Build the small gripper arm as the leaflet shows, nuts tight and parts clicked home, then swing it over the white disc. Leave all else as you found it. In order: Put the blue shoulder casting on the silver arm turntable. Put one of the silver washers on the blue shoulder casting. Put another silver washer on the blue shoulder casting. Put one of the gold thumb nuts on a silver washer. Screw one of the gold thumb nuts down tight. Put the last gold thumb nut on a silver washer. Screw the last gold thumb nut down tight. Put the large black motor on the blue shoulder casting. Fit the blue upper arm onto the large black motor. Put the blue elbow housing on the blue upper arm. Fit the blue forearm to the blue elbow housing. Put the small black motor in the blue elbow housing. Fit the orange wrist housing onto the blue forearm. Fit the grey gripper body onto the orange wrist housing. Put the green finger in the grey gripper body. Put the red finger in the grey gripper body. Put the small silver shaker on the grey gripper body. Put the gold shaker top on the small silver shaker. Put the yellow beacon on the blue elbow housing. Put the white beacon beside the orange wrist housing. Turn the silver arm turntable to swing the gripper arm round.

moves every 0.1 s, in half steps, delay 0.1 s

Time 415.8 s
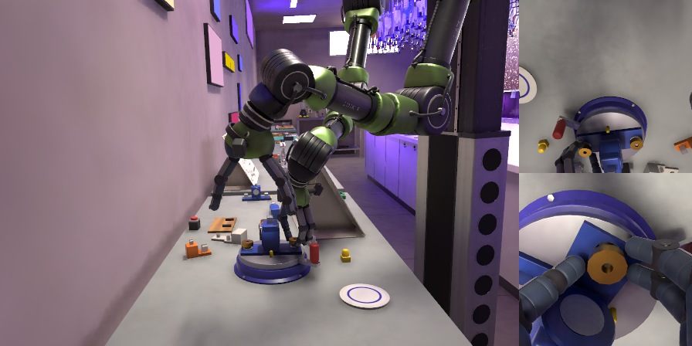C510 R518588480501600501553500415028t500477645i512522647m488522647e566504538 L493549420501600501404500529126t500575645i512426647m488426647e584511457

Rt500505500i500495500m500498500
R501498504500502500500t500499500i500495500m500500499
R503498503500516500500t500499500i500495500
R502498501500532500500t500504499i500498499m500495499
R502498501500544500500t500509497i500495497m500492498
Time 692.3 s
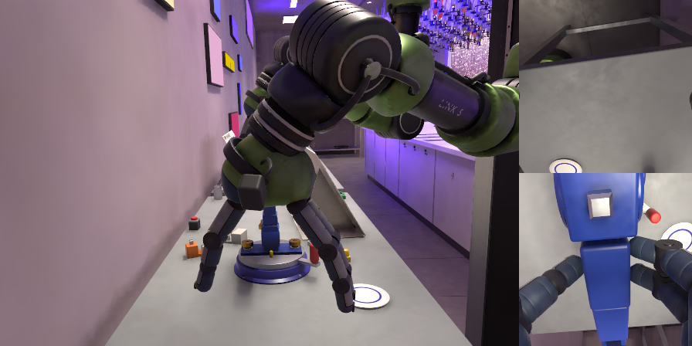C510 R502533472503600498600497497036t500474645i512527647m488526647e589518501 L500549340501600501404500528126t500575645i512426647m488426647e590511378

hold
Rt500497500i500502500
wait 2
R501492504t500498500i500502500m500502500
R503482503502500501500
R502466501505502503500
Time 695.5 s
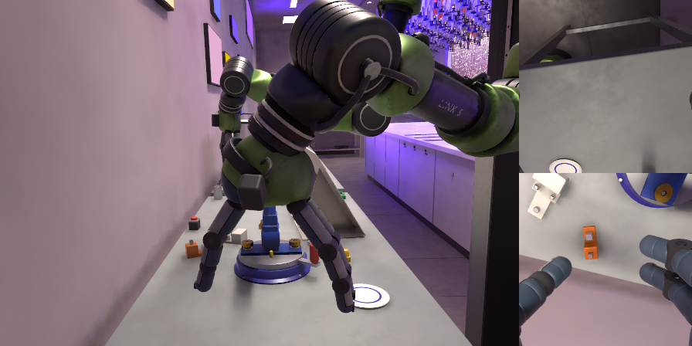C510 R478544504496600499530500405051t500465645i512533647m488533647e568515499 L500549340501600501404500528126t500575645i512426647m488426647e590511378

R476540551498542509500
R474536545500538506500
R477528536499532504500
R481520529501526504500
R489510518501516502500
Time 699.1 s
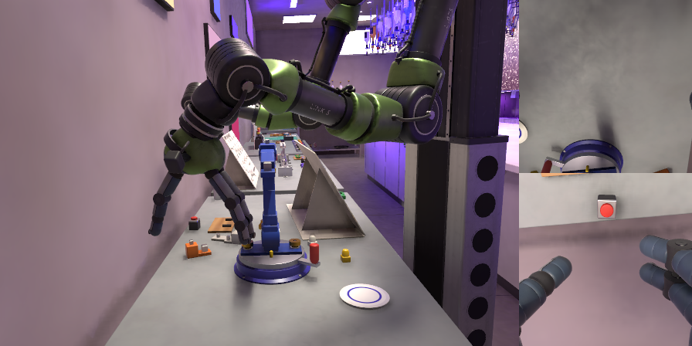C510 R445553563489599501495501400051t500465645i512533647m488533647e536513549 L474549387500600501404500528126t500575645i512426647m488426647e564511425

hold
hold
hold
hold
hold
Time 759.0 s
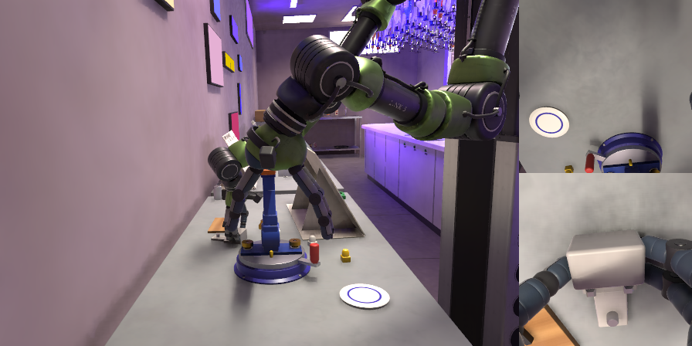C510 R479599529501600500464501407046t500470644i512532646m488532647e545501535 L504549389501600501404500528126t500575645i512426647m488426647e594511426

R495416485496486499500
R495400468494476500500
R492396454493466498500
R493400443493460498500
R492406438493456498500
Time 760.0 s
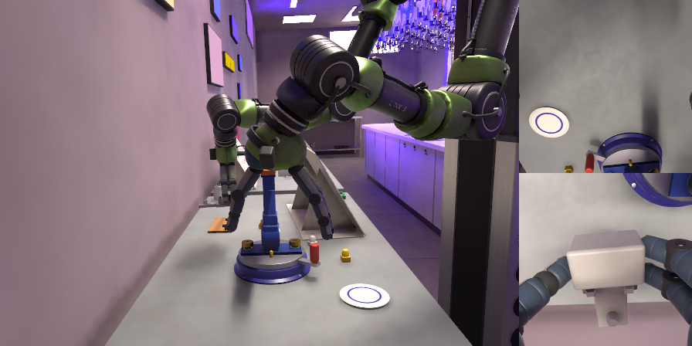C510 R476562508504600494512493401046t500470644i512532646m488532647e555506531 L504549389501600501404500528126t500575645i512426647m488426647e594511426

R494418425498454501500
R496420424501454502500
R500424425501454502500
R502426424501454504500
R504426424501454504500
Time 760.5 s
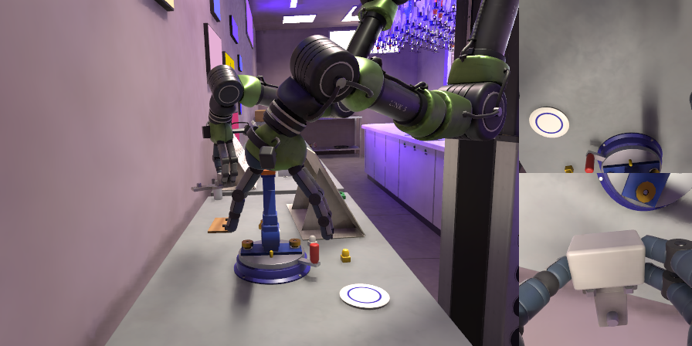C510 R474546492505600496544494410046t500470644i512532646m488532647e553503524 L504549389501600501404500528126t500575645i512426647m488426647e594511426

R506428423503454503500
R507428420503456503500
R508432416503456503500t500527491
R512436415502454501500
R517440411502454501500
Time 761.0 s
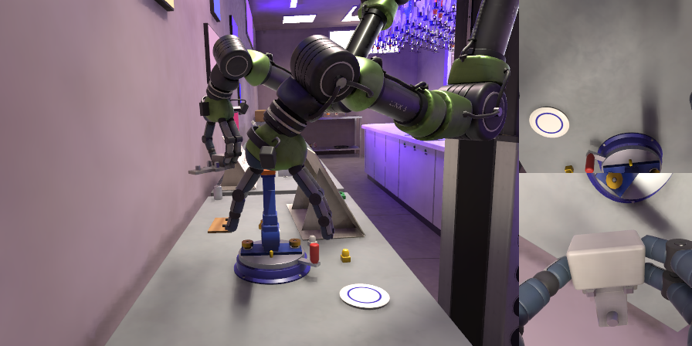C510 R475533477504600499568497427046t500470644i512532646m488532647e552500518 L504549389501600501404500528126t500575645i512426647m488426647e594511426

R522442412501454502500
R528446412501454504500
R531448415501454504500
R533452417501454504500
R536456418501454502500
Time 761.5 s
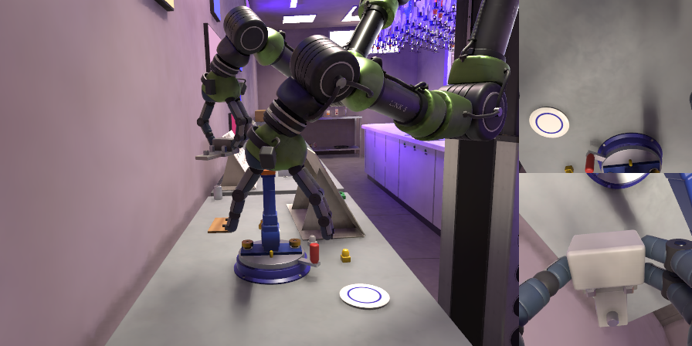C510 R480522458502600502588499453046t500470644i512532646m488532647e553495508 L504549389501600501404500528126t500575645i512426647m488426647e594511426

R540462417498454501500
R549470419498454499500
R556476423498456499500
R568484429498458499500
R578492441496464499500
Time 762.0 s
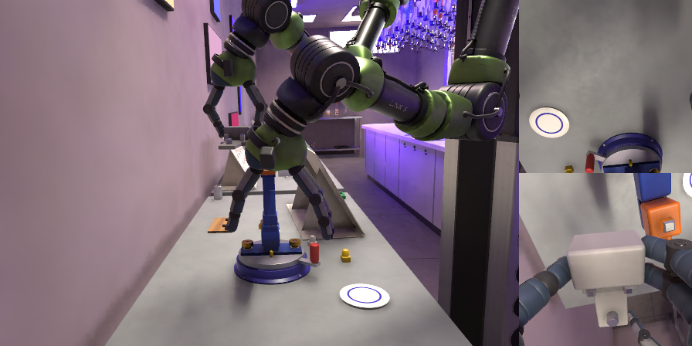C510 R489516441501600502599499483046t500470644i512532646m488532647e556492501 L504549389501600501404500528126t500575645i512426647m488426647e594511426

R576498462498476499500
R566500482498486499500
R543500496
R523500501
hold
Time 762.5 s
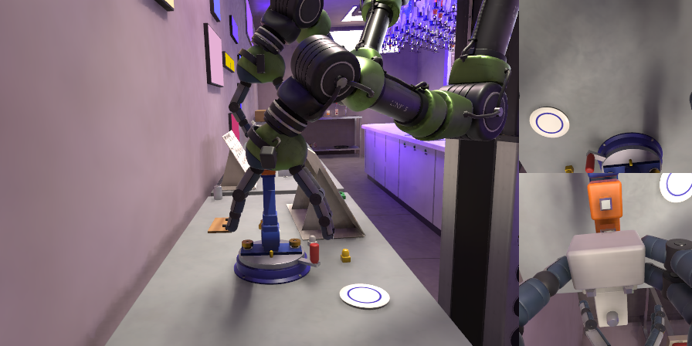C510 R501515434501600501600499498046t500470644i512532646m488532647e562495500 L504549389501600501404500528126t500575645i512426647m488426647e594511426

hold
hold
hold
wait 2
R502498506
hold
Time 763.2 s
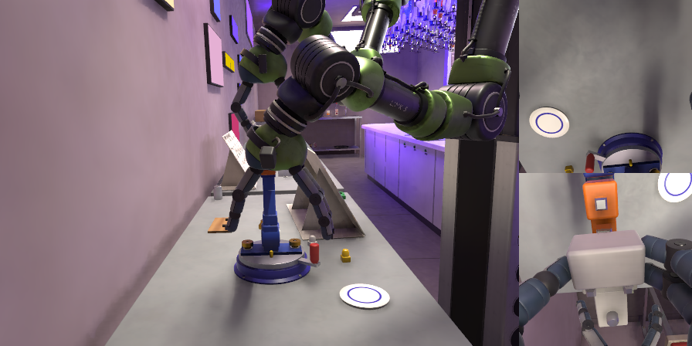C510 R502515434502600501600498498046t500470644i512532646m488532647e563495500 L504549389501600501404500528126t500575645i512426647m488426647e594511426

hold
R501498504
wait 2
R501500504
R501506504
R501510502
R501512502
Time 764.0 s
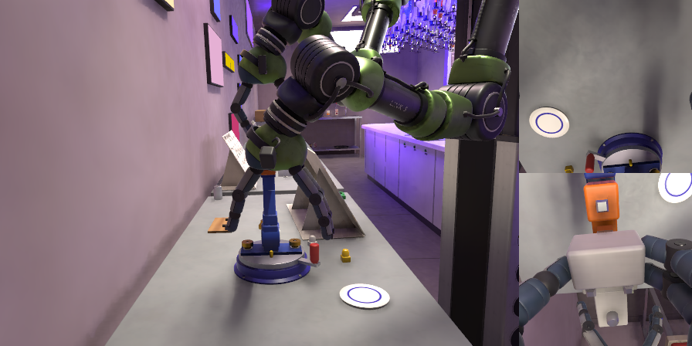C510 R502516435502600501600498498046t500470644i512532646m488532647e563496500 L504549389501600501404500528126t500575645i512426647m488426647e594511426

R501514502
R501514502
R502514501
R502512501
R503512503
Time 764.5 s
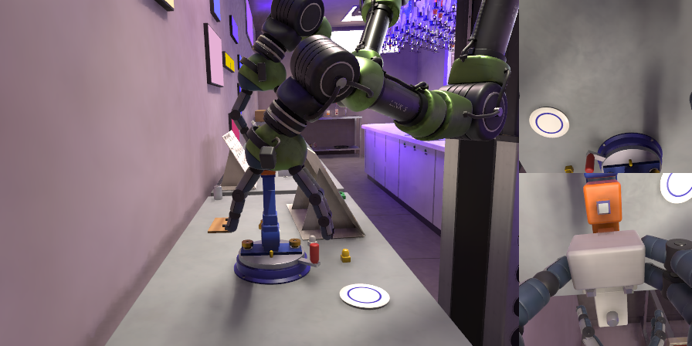C510 R501520434502600501600498498046t500470644i512532646m488532647e563496501 L504549389501600501404500528126t500575645i512426647m488426647e594511426

R503512503
R503512503t500526492m500474492
R503508503
hold
R501500504
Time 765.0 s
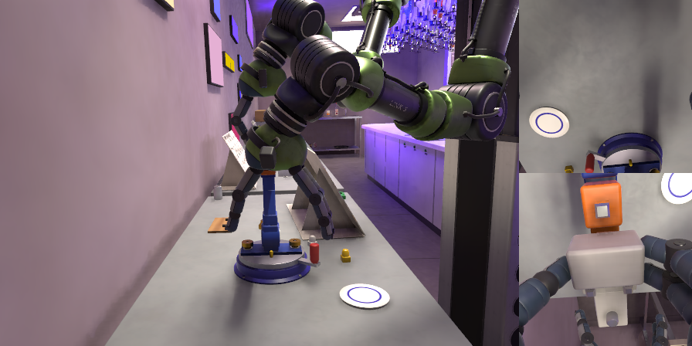C510 R502522434502600501600498498046t500469645i512532646m488532646e564497502 L504549389501600501404500528126t500575645i512426647m488426647e594511426

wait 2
R501500504
R502502501
R502504501
R502506501
R501508502
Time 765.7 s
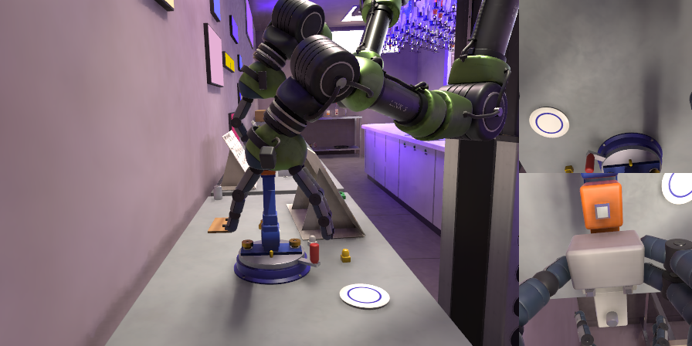C510 R502523434502600501600498498046t500469645i512532646m488532646e564497502 L504549389501600501404500528126t500575645i512426647m488426647e594511426

R501508502
R502508501
R502506501
R502508501
R501508504
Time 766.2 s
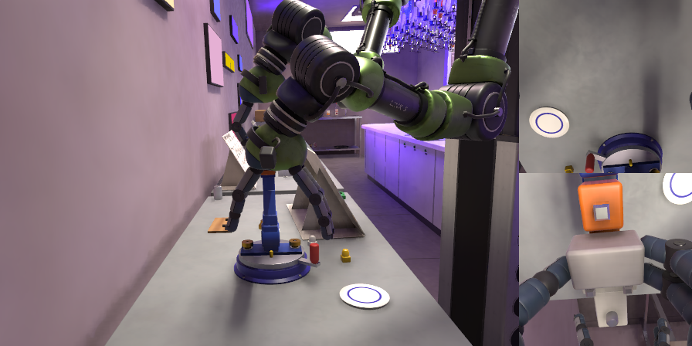C510 R502525434502600501600498498046t500469645i512532646m488532646e564497502 L504549389501600501404500528126t500575645i512426647m488426647e594511426

R501508504
R501508504
R501508504
R501508504
R501506504
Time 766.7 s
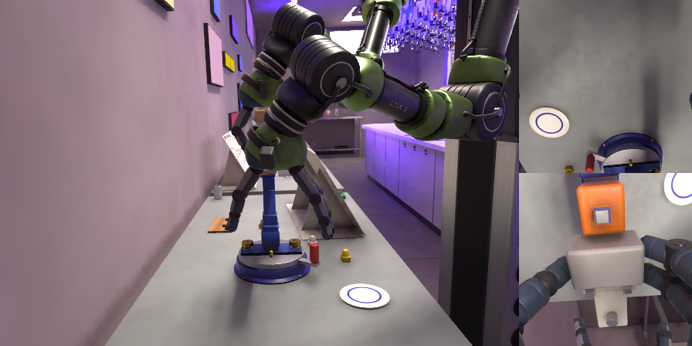C510 R501527434502600501600498498046t500469645i512532646m488532646e564498502 L504549389501600501404500528126t500575645i512426647m488426647e594511426

R501506504
R501506504
R501508504
R503508503
R503508503
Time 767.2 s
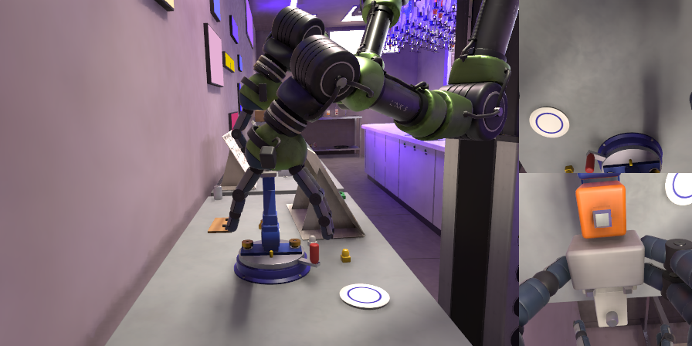C510 R501528434502600501600498498046t500469645i512532646m488532646e564498503 L504549389501600501404500528126t500575645i512426647m488426647e594511426

hold
R501506504
R501498502
hold
hold
R501500504
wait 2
R501498504
R501496504
R501494504
hold
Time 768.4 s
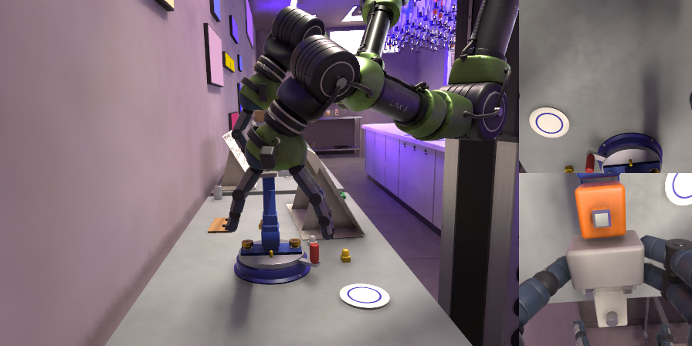C510 R501528434502600501600498498046t500469645i512532646m488532646e564498503 L504549388501600501404500528126t500575645i512426647m488426647e594511426

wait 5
R502498501t500514497i500487497m500487497
R502500501t500499500i500499500m500499500
Rt500499500i500501500m500501500
Rt500498500i500503500m500503500
Rt500497500i500504500m500504500
Rt500492500i500508500m500508500
Rt500491500
hold
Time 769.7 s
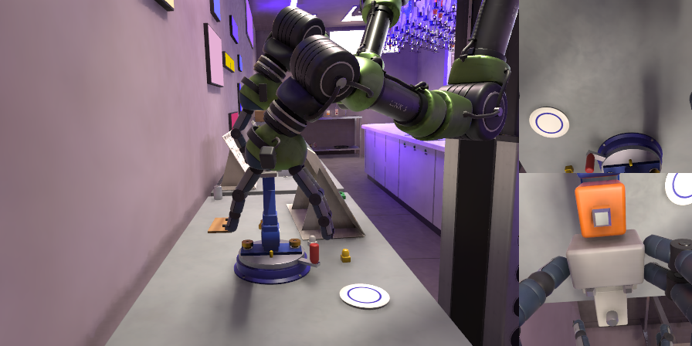C510 R501528434502600501600498498056t500464645i512537646m488537647e564498503 L504549389501600501404500528126t500575645i512426647m488426647e594511426

hold
hold
hold
R502470506
R500444513500502500500
R488426537501508502500
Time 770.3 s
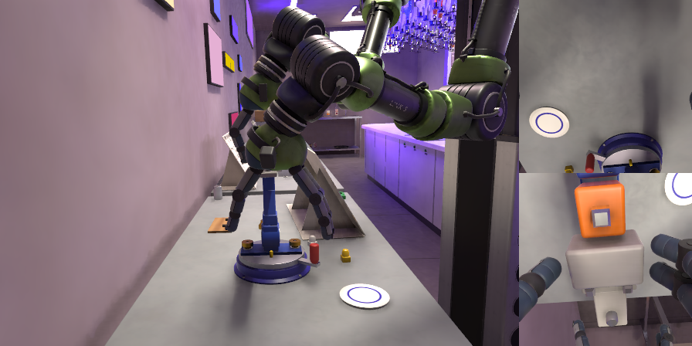C510 R502526434502600501600498498068t500457645i512542646m488542647e564497502 L504549389501600501404500528126t500575645i512426647m488426647e594511426

R475432570502514501500
R461452599502522499500
R453476621500528500500
R450498632500532500500
R452512638501534502500
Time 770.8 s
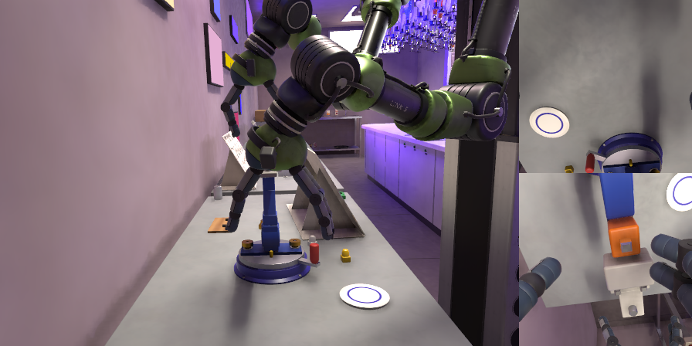C510 R495516450501600501599499485068t500457645i512542646m488542647e561500509 L504549389501600501404500528126t500575645i512426647m488426647e594511426

R452514638501536502500
R454512637501536502500
R459510640500538500500
R464512643500538500500
R467512646501540502500
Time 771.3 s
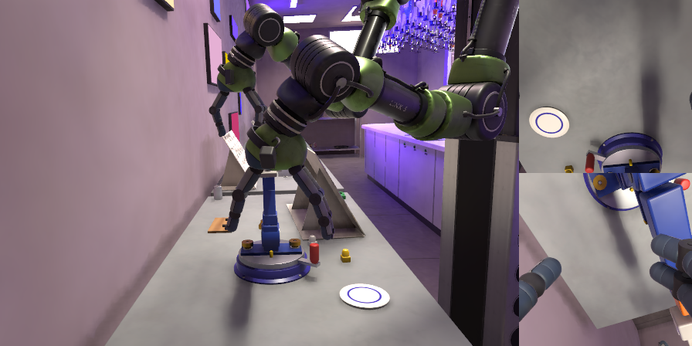C510 R486518475501600500593499463068t500457645i512542646m488542647e560504519 L504549389501600501404500528126t500575645i512426647m488426647e594511426

R471516647501540502500
R476512647501542502500
R481512646498542501500
R488510646499544502500
R491512645499544502500
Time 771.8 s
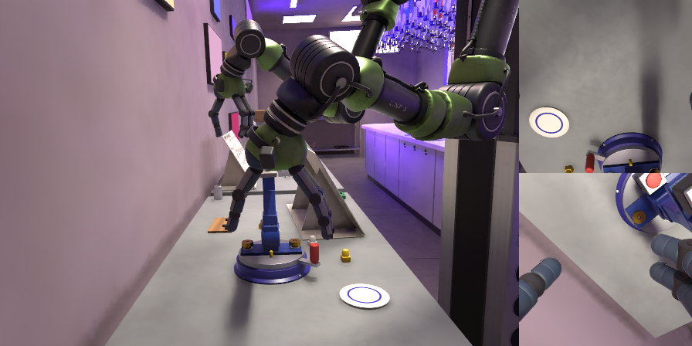C510 R479521508500600499576499435068t500457645i512542646m488542647e560509533 L504549389501600501404500528126t500575645i512426647m488426647e594511426

R491512645499546502500
R491514643499546502500
R496514645499546502500
R503516648499546502500
R508514650499546502500
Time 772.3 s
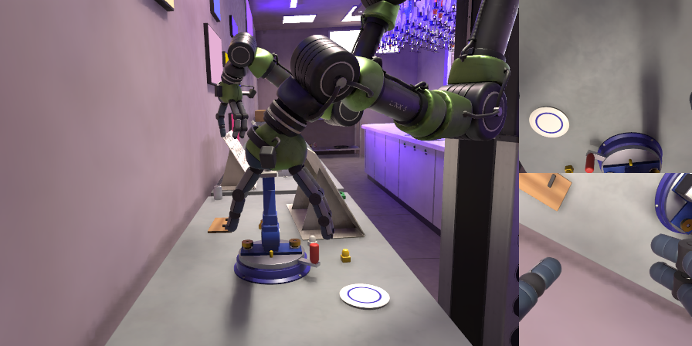C510 R477524537498600497551499414068t500457645i512542646m488542647e562511543 L504549389501600501404500528126t500575645i512426647m488426647e594511426

R512514649499548502500
R517514645501548502500
R520516642501548502500
R525518639501548502500
R529522638499548502500
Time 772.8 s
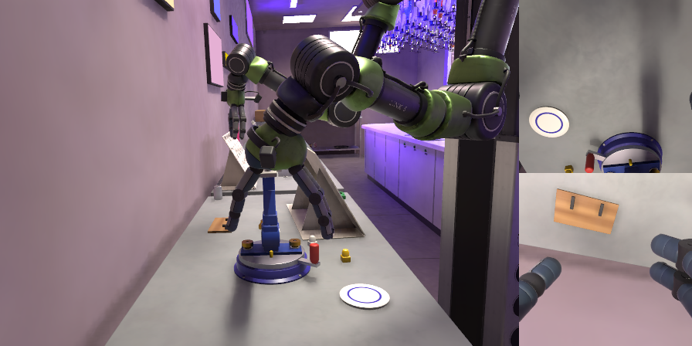C510 R480528567495600497520498402068t500457645i512542646m488542647e564512552 L504549389501600501404500528126t500575645i512426647m488426647e594511426

R536522640499548502500
R544520639501548502500
R551520641501548502500
R554522638501548502500
R561526634501548502500
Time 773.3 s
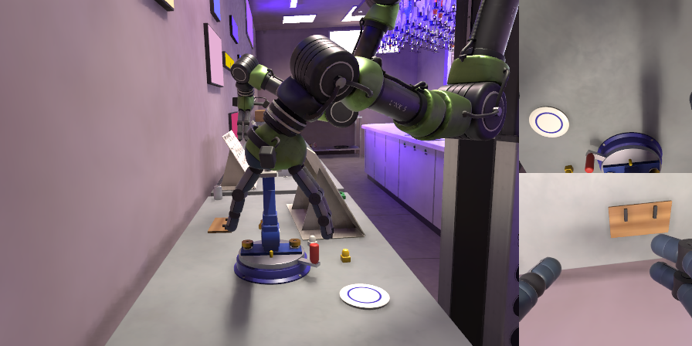C510 R488532595493600498486497401068t500457645i512542646m488542647e566513560 L504549389501600501404500528126t500575645i512426647m488426647e594511426

R568528630501548502500
R575528624501546502500
R578528619501546502500
R579528616500546500500
R581528616500546500500
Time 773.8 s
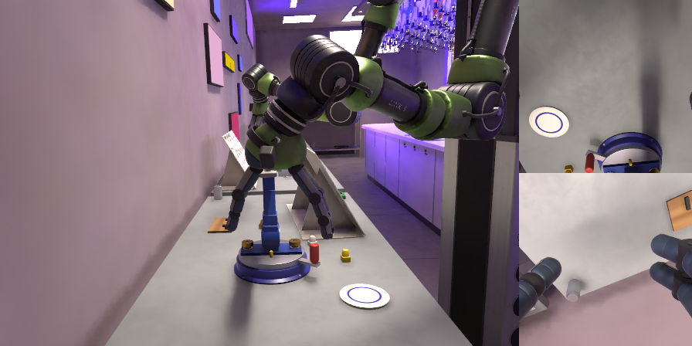C510 R501538622491600500454496411068t500457645i512542646m488542647e570513567 L504549389501600501404500528126t500575645i512426647m488426647e594511426

R588528613500546500500
R596530609500546500500
R603534600499546498500
R609538590499546498500
R615544578501548498500
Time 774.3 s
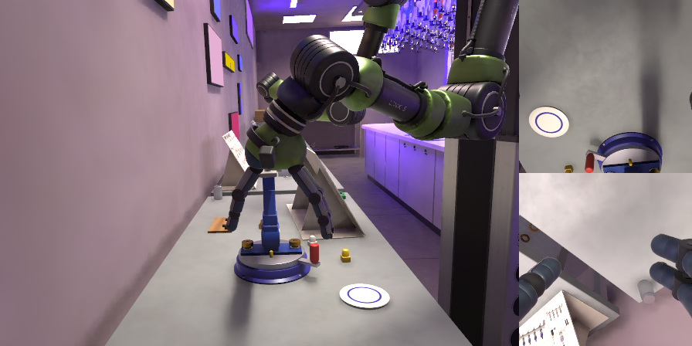C510 R520545644492600501428495431068t500457645i512542646m488542647e574512574 L504549389501600500404500528126t500575645i512426647m488426647e594511426

R622550564501548498500
R625556548499548496500
R627558535499546496500
R625560521497546497500
R623562507497544497500
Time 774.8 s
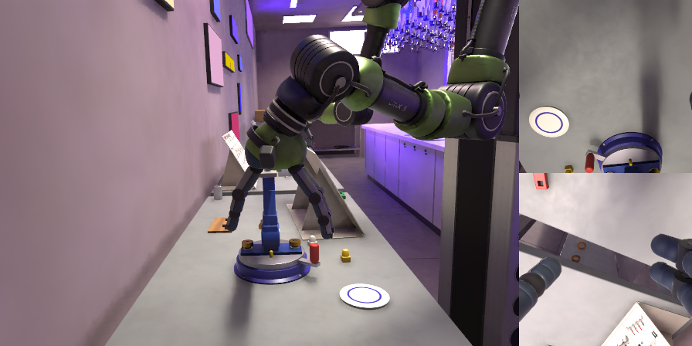C510 R545556656494600503409496459068t500457645i512542646m488542647e581514576 L504549389501600500404500528126t500575645i512426647m488426647e594511426

R621564493496544495500
R620564481496544495500
R620568470496542495500
R618572462494540495500
R608578457494536495500
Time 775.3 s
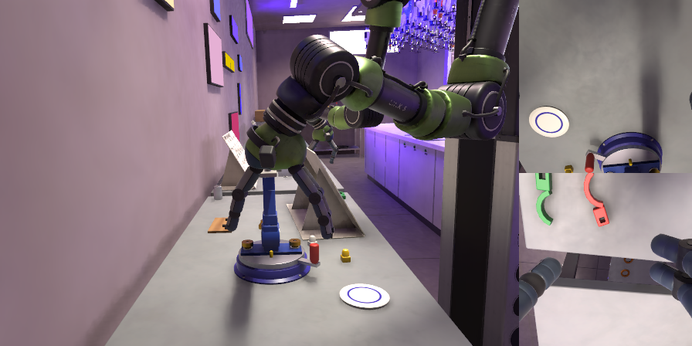C510 R567568654497600502401497486068t500457645i512542646m488542647e587515572 L504549389501600500404500528126t500575645i512426647m488426647e594511426

R592580460494530495500
R564576470497520497500
R537566483
R517544493499504498500
hold
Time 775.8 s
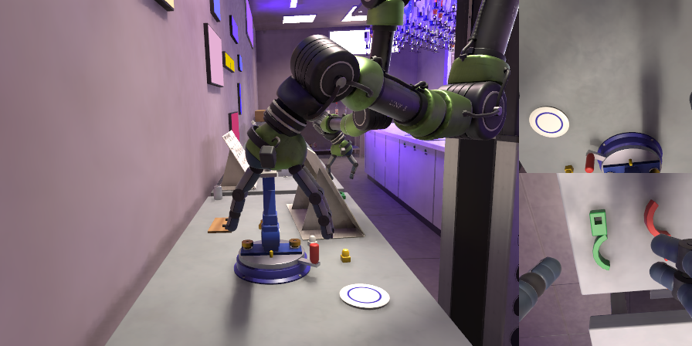C510 R584585647499600499400499505068t500457645i512542646m488542647e592517567 L504549389501600500404500528126t500575645i512426647m488426647e594511426

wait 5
R501500498
hold
hold
R501502498t500509500i500492500m500492500
R501506498t500512500i500488500m500488500
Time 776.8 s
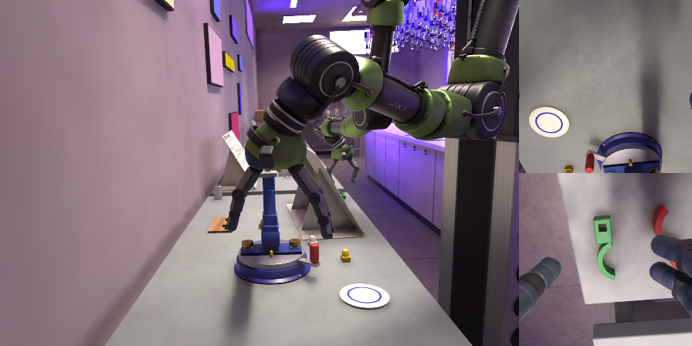C510 R584587647500600499400500506067t500457645i512542646m488541647e592517567 L504549389501600500404500528126t500575645i512426647m488426647e594511426

R501512496t500512500i500488500m500488500
R501514496t500502500i500499500m500498500
R501514498t500511498i500492498m500492498
R501514498t500504500i500495500m500495500
R500512500t500510498i500491499m500491499
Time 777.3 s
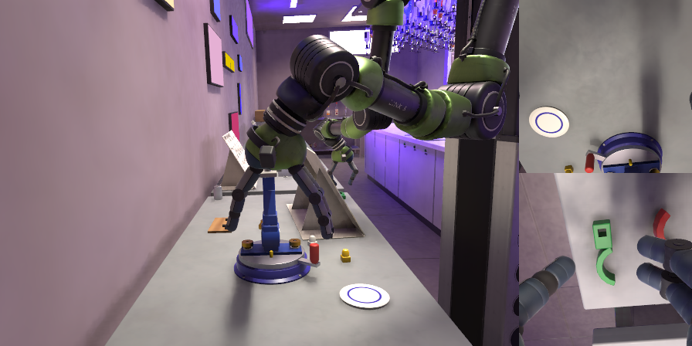C510 R584589646500600498400500506045t500469645i512531646m488531646e592517567 L504549389501600500404500528126t500575645i512426647m488426647e594511426

R502514499t500499501i500500501m500499501
R502512499t500505499i500496499m500496499
R502512499t500497502i500501501m500502501
R501512498
R501514498
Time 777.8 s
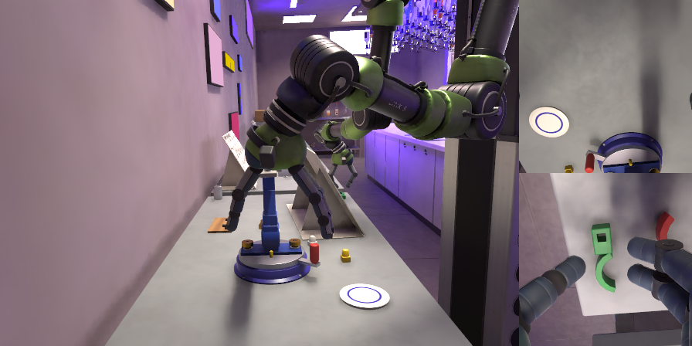C510 R584592646500600498400500506031t500476644i512524646m488524646e592517567 L504549389501600500404500528126t500575645i512426647m488426647e594511426

R503514497m500501500
R504514499t500499500
R502514499
R502514501
R502514501
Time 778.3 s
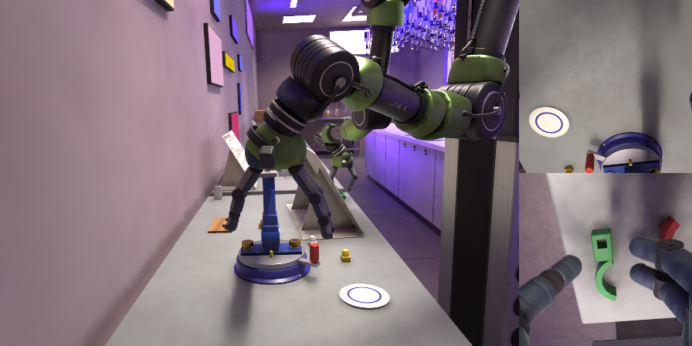C510 R584595646500600498400500506036t500473646i512526647m488526647e592517568 L504549389501600500404500528126t500575645i512426647m488426647e594511426

R502514501
R502516501
R502514501
R502514499
R501514498
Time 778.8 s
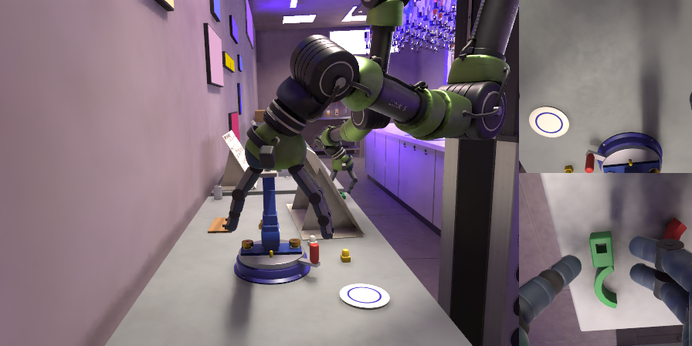C510 R584598646500600498400500506037t500473646i512526647m488526647e591516569 L504549389501600500404500528126t500575645i512426647m488426647e594511426

R501514498
R502514499
R502514499
R502510499
R502506499
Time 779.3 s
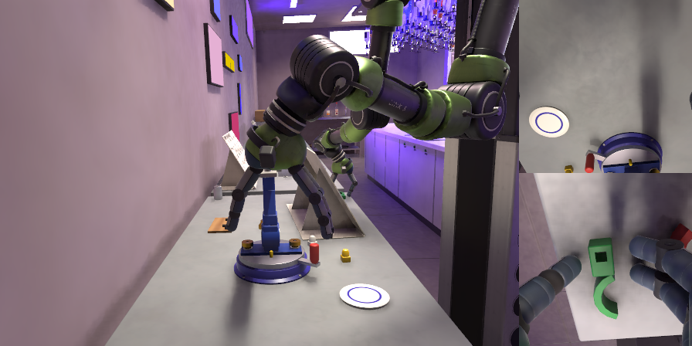C510 R584602646500600498400500506037t500473646i512526647m488526647e591516570 L504549389501600500404500528126t500575645i512426647m488426647e594511426

hold
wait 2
R502498501
R501498504
R502498506
hold
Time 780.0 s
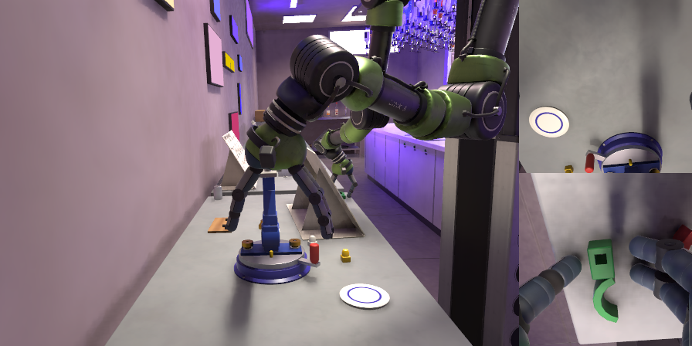C510 R584602646500600499400500506037t500473646i512526647m488526647e591516570 L504549389501600500404500528126t500575645i512426647m488426647e594511426

hold
hold
hold
Rt500506500i500495500m500495500
hold
Rt500506500i500495500m500495500
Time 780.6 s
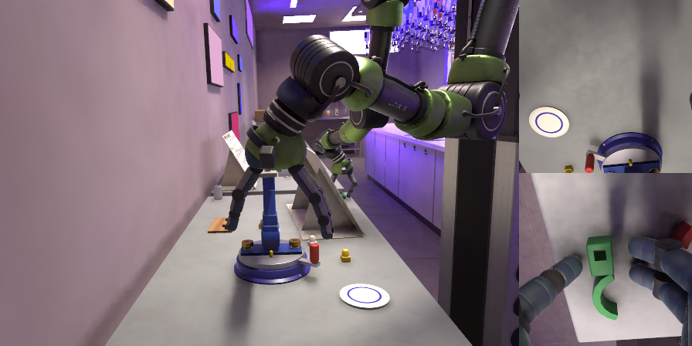C510 R584602647500600499400500506032t500475646i512524647m488524647e591516571 L504549389501600500404500528126t500575645i512426647m488426647e594511426

Rt500506500i500494500m500495500
Rt500506500i500495500m500495500
Rt500506500i500494500m500495500
Rt500506500i500494500m500495500
Rt500503500i500494500m500495500
